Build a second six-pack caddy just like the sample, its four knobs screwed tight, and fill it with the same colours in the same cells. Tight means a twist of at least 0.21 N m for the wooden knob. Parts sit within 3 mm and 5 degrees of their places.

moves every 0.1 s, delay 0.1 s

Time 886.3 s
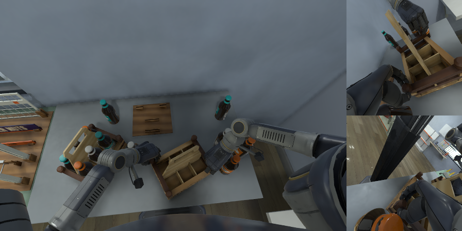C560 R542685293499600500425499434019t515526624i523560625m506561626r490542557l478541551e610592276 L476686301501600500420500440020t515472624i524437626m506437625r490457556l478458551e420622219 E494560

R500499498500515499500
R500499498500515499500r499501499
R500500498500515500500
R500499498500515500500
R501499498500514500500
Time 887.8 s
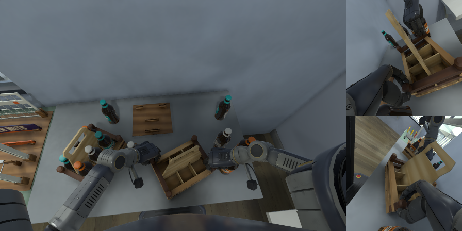C560 R542685293499600500401499516019t515526624i523560625m506561626r490543556l478542551e616591249 L476685301500600500420500439019t515472625i525437626m506437625r490457556l478458551e420623219 E494560

R501499498500515500500t501512497
R500499498500514499500t501514496e495505477 Lt502488497
R500500498500508499500t501516496i498493498m500490496e494507481 Lt502487496i498511496m499505498
Rt501514496i498494498m500491496 Lt502485496i498512496
Rt501512497i499495498m500492497 Lt502487496i498511496
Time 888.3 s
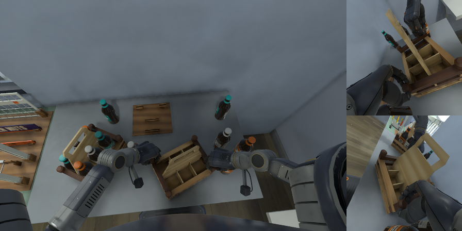C560 R542685293499600501406499535019t515527624i524560625m506561626r490543556l478542551e614593241 L476685301501600500420500439019t515471624i525437626m506437625r490457556l478458551e420623219 E494560

Rt501514497i499494498m500491497 Lt502485496i497512496
Rt501511497i499495498m500493497 Lt502484496
Rt500504499i499498500m500497499
Rt500499500i500501500m500501500 Li498513496
Rt500498500i500502500m500502500
Rt500497500i500503500m500503500
Rt500496500i500504500m500504500 Lt502487496i497512496m500503498
Rt500493500i500511500m500512499r500498503l500500503 Lt502490497i497510497m501502499
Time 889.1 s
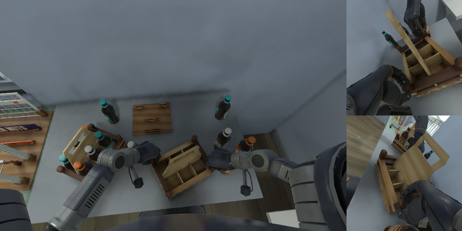C560 R542685293500600500406500534026t515524624i524564626m506565626r490543556l478542551e614593240 L476685301500600500420500439019t515471625i525437626m505438625r490457556l478458551e420623219 E494560

Rt500497500m500509499l500499503
Ri500506500m500505499r500498507l501498506
R499499499r500500504 Lm500503499
R499499499500498500500r500500503l500500503
R500499499500484500500r500500502l500500502
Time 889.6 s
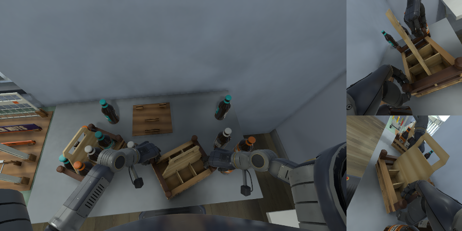C560 R542685293500600500406500534039t515520624i524573626m506574625r490541562l479539557e614593240 L476685301500600500420500439020t515472624i525437626m506437625r490457556l478458551e420623219 E494560

R500500499500468500500r500500502e505497537
R499500500500461500500r500500502
R499499500500460500500r500500502l500500501
R499499499500460500500
R499500499500460500500r500499501
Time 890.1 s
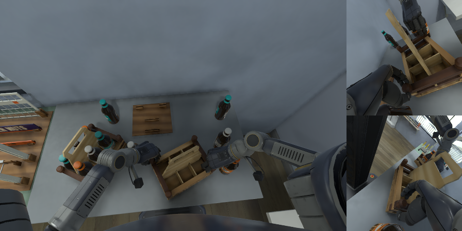C560 R542685293499600500406499465039t515520624i524573626m506574625r490541566l478540559e614592263 L476685301500600500420500439020t515472624i524438626m506438625r490457556l478458551e419623219 E494560

R499500499500460500500e487499547
R499500499500460500500e484497547
R500499500500461500500e481497544
R500499500500461500500e478497541
R499500499501460500500e475497540
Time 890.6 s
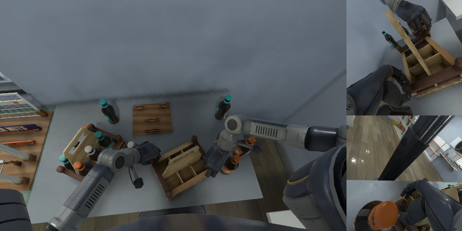C560 R542685293499600499456499410039t515520624i524573626m506574625r490540566l478540559e605592287 L476686301500600500420500439020t515472624i524438626m506438625r490457556l478458551e420623219 E494560

R499500499501463500500e475497535
R500499499500477499500
hold
R500500499
Lt502487497i498511496
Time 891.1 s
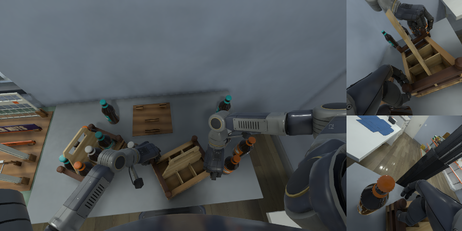C560 R543685293500600499491499400039t515520624i524573626m506574625r490540566l478540559e598590296 L476685301501600500420500439020t515472624i524438626m506438625r490457556l478458551e420622219 E494560

Lt502488498i498510497
hold
Rt500505500i500494500m500495500 Lt502488497
hold
Ri500494500m500495500
Rt500504500i500494500m500495500
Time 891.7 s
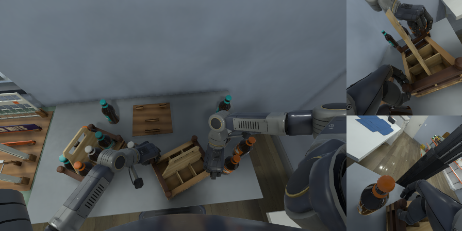C560 R542685293500600499490499400029t515524624i524567626m506569625r490540566l478540559e598591296 L476685301500600500420500439019t515472625i525437626m506438625r490457556l478458551e420622219 E494560

Ri500494500m500495500
Rt500504500i500494500m500495500
Rt500501500i499499499m500495500
Rt500499500m500495500
R500500499500504500500t501504499i499495499m500499499
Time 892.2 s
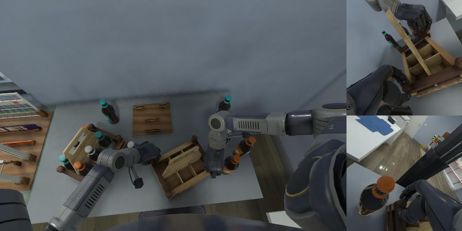C560 R542685293500600499490499400022t515526624i524564626m506563626r490540566l478540559e598591296 L476685301500600500420500439019t515472625i525437626m506438625r490457556l478458551e420622219 E494560

R500500499500510500500t501511498i499491499m500497498r500501498l501500498
R500500500501514500500t501514497i499491498m500496497r500500497
R500500500501516500500t502513497m500495498r500500497l501500497
R500499499500516500500t503513497i499491498m500494498r500500497
R500499499500516500500i499491498r500500497l500500498
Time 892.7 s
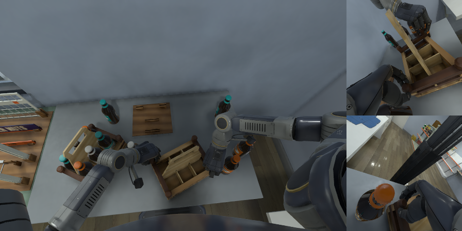C560 R543685293500600500466500406020t513528624i524562626m507563625r490540563l479540556e603592290 L476685301500600500420500439019t515472625i525437626m506438625r490457556l478458551e420623219 E494560

R500499499500516500500m499493497r500500497l500500498e510500486
R500499499500516500500t504514496i498491497r500500497l500500498e510499486
R500499499500516500500t504515496r500501497l500501498e509500484
R500499499500516500500r500501497l500501498e509501483
R500499499500516500500l500501498e508501483
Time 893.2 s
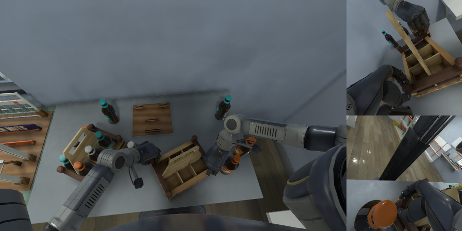C560 R542685293500600499439499421020t514528624i524562626m506563625r490541558l479540553e608592281 L476685301500600500420500439019t515472625i525438626m506438625r490457556l478458551e420623219 E494560

R500499499500516500500t504515496r500501498l500501498e508500482
R500499499501516500500t504516496i498490497e507500482
R500499499501516500500t504518495i498489496m500493497r500501499e507501482
R500500499500516500500r500502499e507501482
R500500499500516501500e506501482
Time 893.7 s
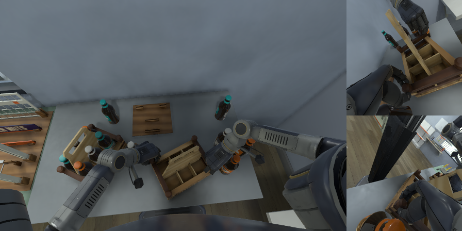C560 R543685293500600500418500443019t514528624i525562626m506563625r490542556l478542551e612592271 L476685301500600500420500439019t515472625i525437626m506438625r490457556l478458551e420623219 E494560

R500499499500515500500
R500499499500515500500
R500500498500516500500
R500499498501516500500
R500499499501516500500
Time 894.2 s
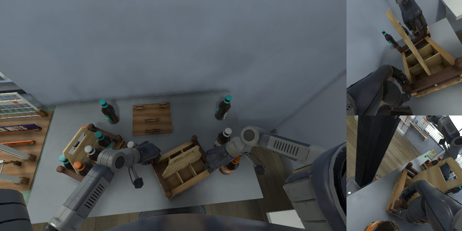C560 R543685293499600500406499467019t514528624i525562626m506563625r490543556l478542551e614592263 L476685301500600500420500439019t515472625i525437626m506438625r490457556l478458551e420622219 E494560

R500500499500516500500
R500500499500516500500
R500499499500516500500
R500499499500516500500
R500499498500515500500
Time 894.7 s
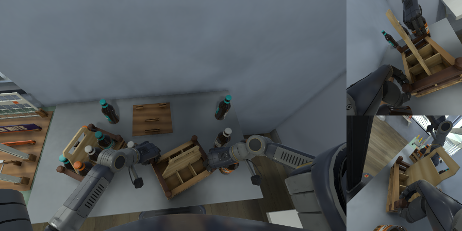C560 R543685293500600500400500497019t514528624i525562626m506563625r490543556l478542551e615592253 L476685301500600500420500439019t515472625i525437626m506438625r490457556l478458551e420623219 E494560

R500499498500516500500e501496486
R500499499501516500500t505517495
R500499499501516500500e502496490
R500499499500516500500e499500485 Lt503488497m500502499
R499499499500512500500e495505480
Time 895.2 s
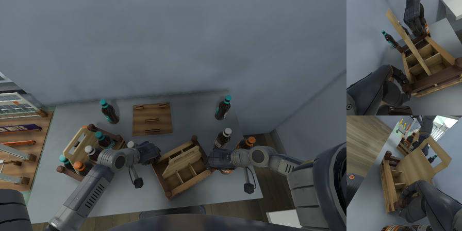C560 R543685293500600500405499530019t515528624i525562626m506562625r490543556l478542551e615591244 L476685301500600500420500439020t515472625i525437626m506438625r490457556l478458551e420623219 E494560

Re496504487
hold
R499499499500500500500
hold
hold
Rt502509498i499494498m500497499
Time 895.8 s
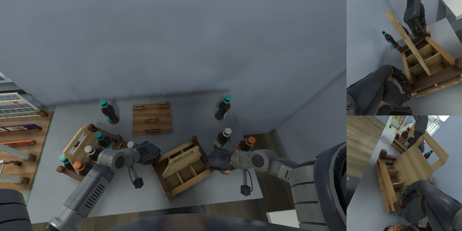C560 R542685293500600500406499535020t515527624i525562626m506562625r490543556l478542551e614593241 L476685301500600500420500439020t515472625i525437626m506438625r490457556l478458551e420623219 E494560

Rt499500500i500499500m500501500
Rt500499500i500502500m500502500
Rt500498500i500503500m500503500
Rt500497500i500504500m500504500
R500500499t500493500i500510500m500508500r500499502l500499501
Ri499509500m500507500r500496503l501497503
Rt500497500i499506499m500505500r500499505l501498505
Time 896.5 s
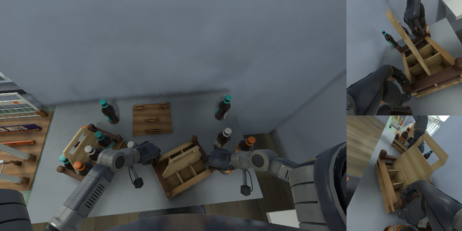C560 R542685293499600500406499535034t515521625i525570626m506570625r490542557l478541552e614593241 L476685301500600500420500439020t515472625i525437626m506438625r490457556l478458551e420623219 E494560

Rr500499503
Rr499501505l500500503
R500500499500491500500
R500499499500475500500i500499500l500500502e505496530
R500499499500464500500r500500502
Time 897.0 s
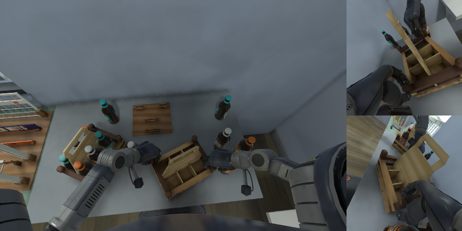C560 R543685293500600500403500524039t514520625i524574625m506573625r490541564l479539557e615592247 L476685301500600500420500439020t515472625i525437626m506437625r490457556l478458551e420623219 E494560

R499499500500460500500l500500502
R499500500500459500500
R499500499500460500500r500499501
R499500499500460500500
R499500499500460500500e486498547
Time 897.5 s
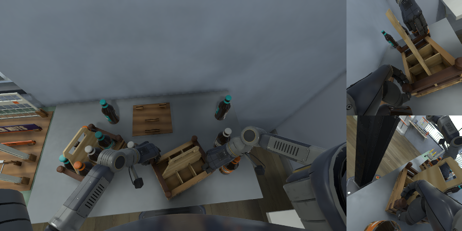C560 R543685293499600500409499458038t514520625i524573625m506573625r490541565l478539559e613593265 L476685301500600500420500439020t515472625i525438626m506438625r490457556l478458551e420623219 E494560

R499500499500461500500e483496547
R500499499500461500500
R500499499500460500500
R500500499501460499500
R499500499501470499500e479496530
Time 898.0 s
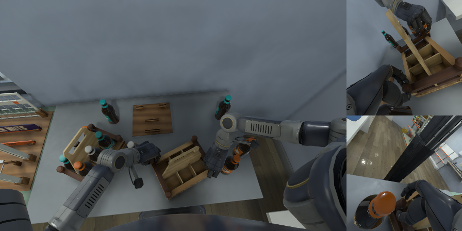C560 R543685293499600499471499404038t514520625i524573625m506573625r490540566l478539559e601591293 L476685301500600500420500440020t515472625i525438626m506438625r490457556l478458551e420622219 E494560

R499499499500486500500
R500499499
hold
hold
R500500499
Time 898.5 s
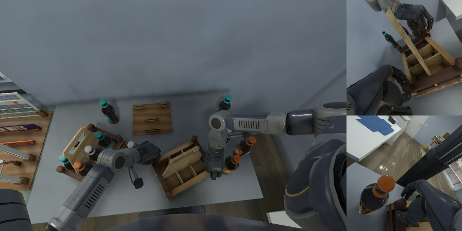C560 R542684293499600499491499400038t514520625i524573625m506573625r490540566l478539559e598590297 L476685301500600500420500440020t515472625i525437626m506438625r490457556l478458551e420622219 E494560

hold
R500501499
hold
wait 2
R500499498t501506500i500496500m500496500
hold
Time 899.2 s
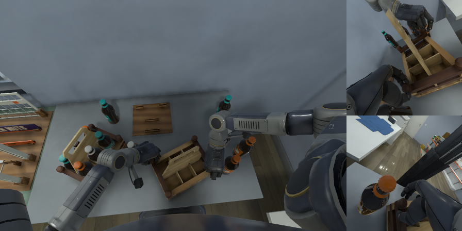C560 R543685293499600499491499400038t514520625i524573625m506573625r490540566l478539559e598590296 L476685301500600500420500439020t515472625i525437626m506438625r490457556l478458551e420622219 E494560

R500500498t500505500i500496500m500496500
Rt500505500i500496500m500496500
Rt500504500i500496500m500496500
Rt500505500i500496500m500496500
Rt500500499i500496500m500496500
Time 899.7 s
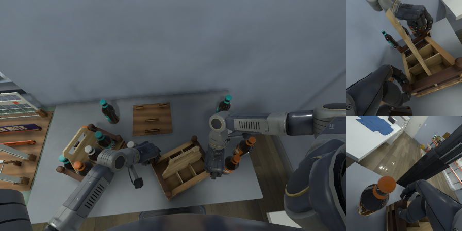C560 R543685292499600499491499400025t515527625i524566625m506566625r490540566l478539559e599590296 L476685301500600500420500439020t515472625i525437626m506438625r490457556l478458551e420622219 E494560

Ri500496500m500495500
Rt500506499i499499500m500499500
R500499499500501500500t501515497i499497499m500497498r500500498l501500499
R500499500500506500500t502522494i499494497m500494496r500500497l501500497
R500500499500512500500t502522493i499491497m500491496
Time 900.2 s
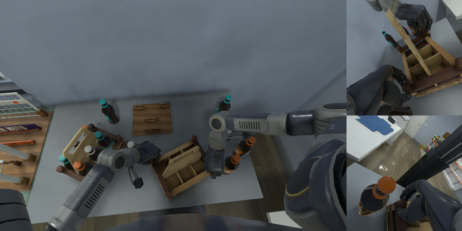C560 R543685292499600499490499400021t515528624i524564625m506564625r490540565l479539559e599590296 L476685301500600500420500439020t515472625i525437626m506438625r490457556l478458551e420622219 E494560

R500499498500516500500t503520494i498490497m500490496r500500497l501500497
R500499498500516500500t503519494r500500497
R500499498500516500500l501501498
R500499499500516500500r500501497l500500498
R500499499500515500500e509499487
